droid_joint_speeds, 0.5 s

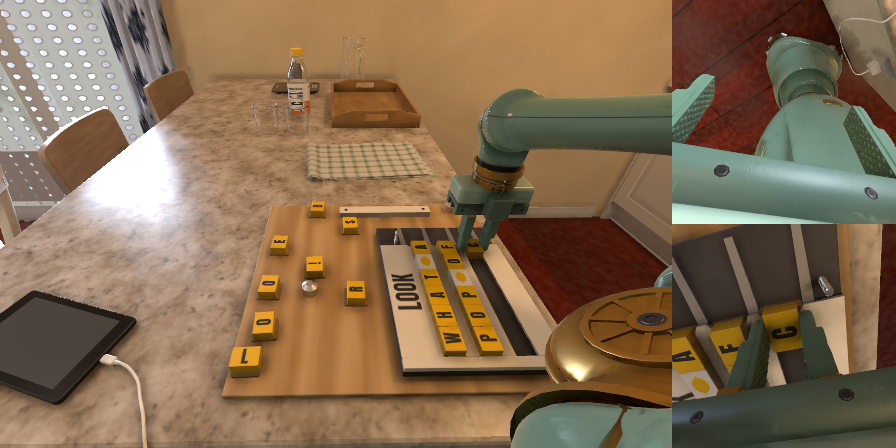R joints 61 114 -60 116 129 -93 -103, 297 -541 46, 0 0 -100, -70 -72 -1, 26. L joints 148 46 -86 114 -96 139 -156, 320 189 315, 0 0 -100, 0 -100 0, 110. Torso joints 275. Base. Head -45 36. Camera 154 -62 406, 57 -57 -59, -71 -71 0

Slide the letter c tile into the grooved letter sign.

[0.00, 0.00, 0.00, 0.01, 0.00, 0.01, 0.02, 0.63, 0.00, 0.00, 0.00, 0.00, 0.00, 0.00, 0.00, 0.00, 0.000, 0.000, 0.000, 0.000, 0.00, 0.00]
